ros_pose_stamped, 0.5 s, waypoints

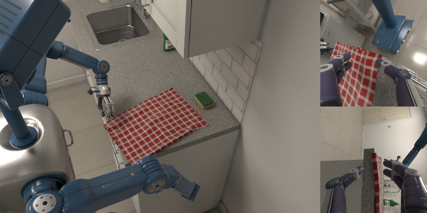R 457 39 920, -52 83 -17, -5 17 98, 45, tips 0 -32 146, 12 30 147, -12 30 147. L 367 392 965, -20 -64 -74, -40 74 -54, 55, tips 0 13 146, 12 -59 146, -12 -59 146. Camera 253 -686 2095, 25 65 -72, 93 -38 -2
right_pose: {position: {x: 0.4569, y: 0.0395, z: 0.9204}, orientation: {x: 0.194, y: -0.741, z: -0.614, w: 0.193}}
right_gripper: {position: 0.0446}
right_thumb: {thumb_x: 0.0000, thumb_y: -0.0317, thumb_z: 0.1456}
right_index: {index_x: 0.0115, index_y: 0.0299, index_z: 0.1468}
right_middle: {middle_x: -0.0115, middle_y: 0.0299, middle_z: 0.1468}
left_pose: {position: {x: 0.3674, y: 0.3922, z: 0.9645}, orientation: {x: 0.158, y: -0.919, z: 0.322, w: 0.165}}
left_gripper: {position: 0.0548}
left_thumb: {thumb_x: 0.0000, thumb_y: 0.0130, thumb_z: 0.1459}
left_index: {index_x: 0.0115, index_y: -0.0589, index_z: 0.1463}
left_middle: {middle_x: -0.0115, middle_y: -0.0588, middle_z: 0.1463}

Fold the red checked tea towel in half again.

right_pose: {position: {x: 0.4476, y: 0.0528, z: 0.9186}, orientation: {x: 0.193, y: -0.741, z: -0.614, w: 0.193}}
right_index: {index_x: 0.0115, index_y: 0.0302, index_z: 0.1468}
right_middle: {middle_x: -0.0115, middle_y: 0.0302, middle_z: 0.1468}
left_pose: {position: {x: 0.3658, y: 0.3958, z: 0.9483}, orientation: {x: 0.160, y: -0.920, z: 0.321, w: 0.159}}
left_gripper: {position: 0.0639}
left_thumb: {thumb_x: 0.0000, thumb_y: 0.0123, thumb_z: 0.1458}
left_index: {index_x: 0.0115, index_y: -0.0695, index_z: 0.1464}
left_middle: {middle_x: -0.0115, middle_y: -0.0691, middle_z: 0.1464}
